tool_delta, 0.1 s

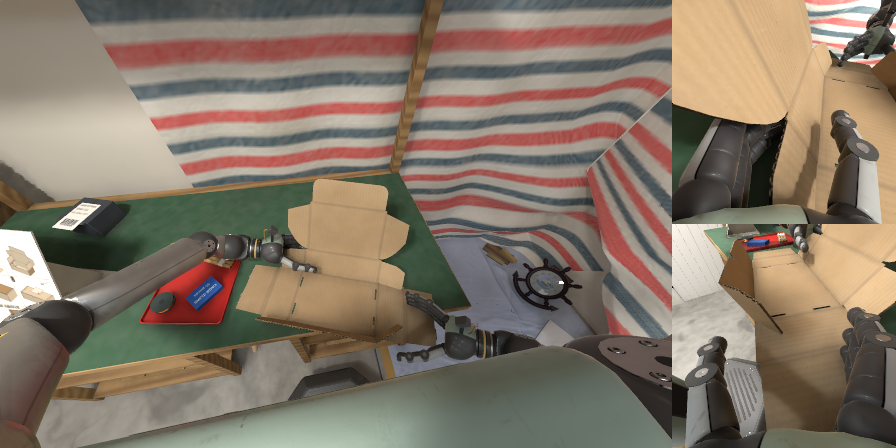R 184 606 167, -90 31 32, 34 -1 94, 126, tips 0 -74 145, 23 73 147, 0 72 147, -23 73 146. L -80 593 384, 97 21 7, 8 -2 -100, 51, tips 0 64 148, 23 -6 147, 0 -5 146, -23 -3 145. Base. Head -10 50. Camera 1379, 0 77 64, 100 0 0

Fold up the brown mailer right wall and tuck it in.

R499500500500500501500t500500500i500499500m500500500r500498501 L500500499500500500508t500509498i500501500m500501500r500501500 B500500500
